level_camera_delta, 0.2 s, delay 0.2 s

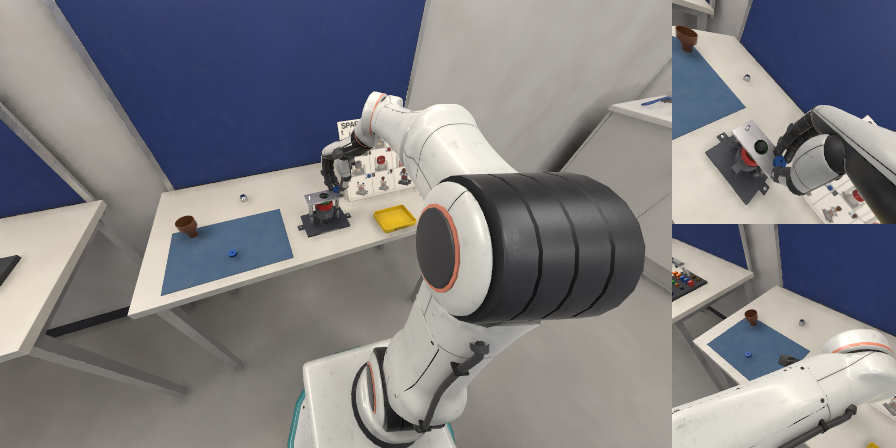R 5 444 605, 1 100 1, -62 0 79, 15, tips 21 48 177, 34 84 178, 9 83 177, -14 61 79, -31 59 72. Camera 592, 0 72 70, 100 0 0

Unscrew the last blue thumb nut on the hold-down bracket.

R496500499499455502486t505529490i497486495m499489495r500500500l501500500
